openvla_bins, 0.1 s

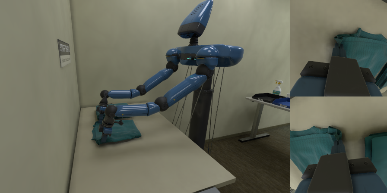R -367 203 1226, -16 99 -3, -34 -2 94, 3. L -269 280 964, -32 86 39, -32 -49 81, 3. Base. Camera 571, 3 -96 -27

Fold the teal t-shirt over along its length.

131 123 127 128 128 131 3 131 122 127 126 126 130 2 128 128 128
